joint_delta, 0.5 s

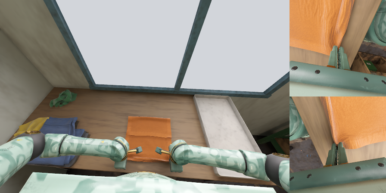R joints 32 37 -88 112 58 -92 19, 224 -136 801, 0 1 -100, 100 -1 0, 4. L joints 38 34 -96 111 60 -91 24, 223 119 802, 0 0 -100, -100 1 0, 4. Torso joints 447. Base. Head 3 50. Camera 111 4 1480, 64 3 -77, 5 -100 0

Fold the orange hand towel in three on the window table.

R551511526544592430520496 L550516526542587451504496 B500500500
